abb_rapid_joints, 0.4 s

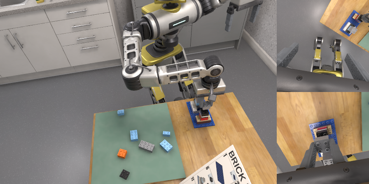R joints 87 31 -82 94 -93 96 87, 466 -117 133, 0 0 -100, -41 -91 0, 30. L joints 131 30 -91 93 -53 107 -117, 370 105 386, 0 0 -100, -9 -100 0, 110. Torso joints 321. Base. Camera 851 -563 823, -65 25 -72, 48 87 -13
T_ROB_R: MoveAbsJ [86.7,31.4,-82.4,93.8,-92.6,96.2,86.6], vmax, fine, tool0;
T_ROB_R: g_MoveTo 30.3;
T_ROB_L: MoveAbsJ [130.9,29.7,-91.0,92.5,-52.6,106.5,-117.3], vmax, fine, tool0;
T_ROB_L: g_MoveTo 110.0;
Set_torso [320.9];
Set_base [0.0,0.0,0.0];

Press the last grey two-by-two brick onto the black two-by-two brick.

T_ROB_R: MoveAbsJ [86.5,31.5,-82.5,94.2,-92.8,95.9,86.7], vmax, fine, tool0;
T_ROB_R: g_MoveTo 0.3;
Set_base [0.1,0.0,0.0];
